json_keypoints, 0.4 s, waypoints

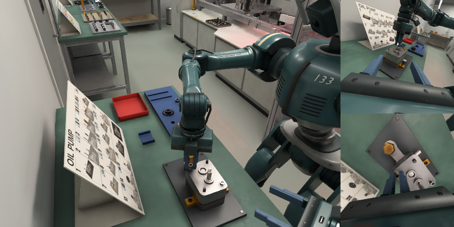R 496 14 106, 0 1 -100, -87 50 0, 12. L 395 220 138, 45 -88 -13, -89 -45 -1, 75. Base. Camera 725 446 631, -29 -76 -57, -93 37 -2
{"right": {"points": [495.7, 13.2, 225.9, 510.3, 5.9, 105.9, 482.2, 21.9, 105.9]}, "left": {"points": [340.8, 325.5, 154.1, 352.5, 198.0, 137.7, 437.1, 241.1, 138.2]}, "base": [0.0, 0.0, 0.000]}

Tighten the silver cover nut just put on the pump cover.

{"right": {"points": [495.5, 12.9, 226.1, 497.7, 0.8, 106.0, 494.9, 27.0, 106.2]}, "left": {"points": [340.6, 325.5, 153.8, 352.3, 198.0, 137.5, 436.9, 241.2, 137.9]}, "base": [0.1, 0.0, 0.000]}
